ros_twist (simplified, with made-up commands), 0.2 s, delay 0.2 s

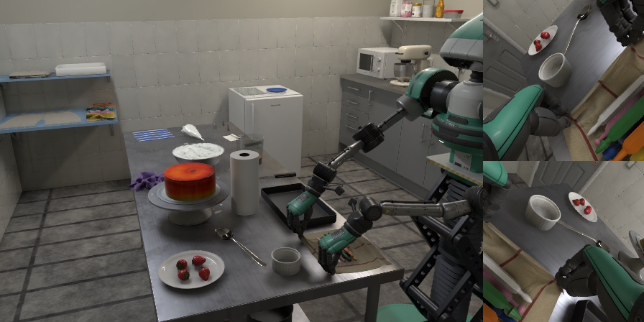R 635 -41 871, 0 0 -100, 98 18 0, 0, tips 15 44 124, 22 53 126, 2 47 125, -12 47 122, -28 49 109. L 626 154 855, -1 1 -100, -97 23 1, 0, tips 14 -41 125, 22 -50 126, 2 -49 125, -12 -47 122, -28 -49 110. Base. Camera 1200 1125 1594, -28 -90 -34, -95 30 -1

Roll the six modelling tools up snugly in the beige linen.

right_twist: {linear: {x: -0.026, y: 0.000, z: 0.024}, angular: {x: 0.00, y: 0.00, z: 0.00}}
right_gripper: {position: 0.000}
right_thumb: {thumb_x: 0.000, thumb_y: 0.000, thumb_z: 0.000}
right_index: {index_x: 0.000, index_y: 0.000, index_z: 0.000}
right_middle: {middle_x: 0.000, middle_y: 0.000, middle_z: 0.000}
right_ring: {ring_x: 0.000, ring_y: 0.000, ring_z: 0.000}
right_little: {little_x: 0.000, little_y: 0.000, little_z: 0.000}
left_twist: {linear: {x: -0.021, y: 0.003, z: 0.034}, angular: {x: 0.00, y: 0.00, z: 0.00}}
left_gripper: {position: 0.000}
left_thumb: {thumb_x: 0.000, thumb_y: 0.000, thumb_z: 0.000}
left_index: {index_x: 0.000, index_y: 0.000, index_z: 0.000}
left_middle: {middle_x: 0.000, middle_y: 0.000, middle_z: 0.000}
left_ring: {ring_x: 0.000, ring_y: 0.000, ring_z: 0.000}
left_little: {little_x: 0.000, little_y: 0.000, little_z: 0.000}
cmd_vel: {linear: {x: 0.000, y: 0.000}, angular: {z: 0.00}}
